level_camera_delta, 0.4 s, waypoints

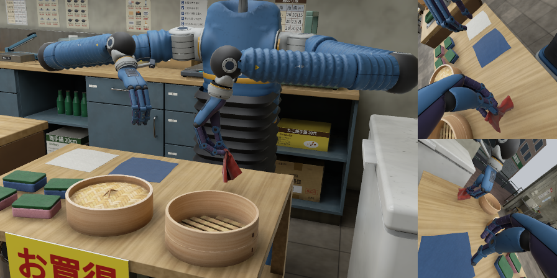R -196 317 1201, 4 100 -8, 45 -9 -89, 39, tips 15 14 144, 23 69 142, 6 68 142, -10 69 138. L 51 361 1077, 42 91 -2, 91 -42 -4, 0, tips 15 -36 143, 23 -48 142, 6 -49 142, -10 -43 138. Camera 1229, 1 30 96, 100 -3 0

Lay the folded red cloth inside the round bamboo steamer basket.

R500500500500500500500t500500500i500500500m500500500r500501500 L535452394500500501500t501489499i499506497m500504499r500500500
